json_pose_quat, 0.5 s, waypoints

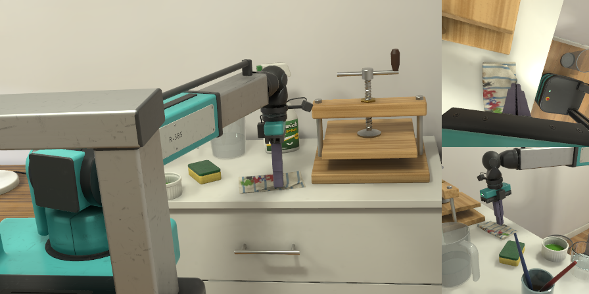R 723 -238 842, -11 -1 -99, -99 -7 11, 2. Camera -1041 -493 1565, 92 21 -33, 19 -98 -9
{"arm": {"position": [0.723, -0.238, 0.842], "rotation": [0.039, 0.730, -0.681, -0.037], "gripper": 0.002}}

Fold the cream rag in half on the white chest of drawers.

{"arm": {"gripper": 0.014}}
